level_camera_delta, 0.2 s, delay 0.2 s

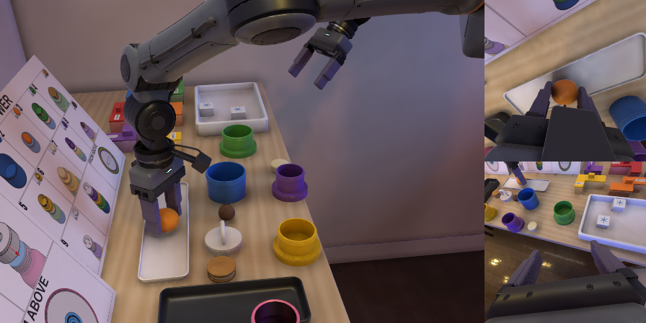R 147 410 1114, -61 71 -36, -51 0 86, 94. L -161 525 705, 0 100 0, 49 0 87, 51. Base. Camera 557, -2 50 86, 100 3 0

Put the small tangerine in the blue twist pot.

R500500500 L506459508500500500498 B500500500
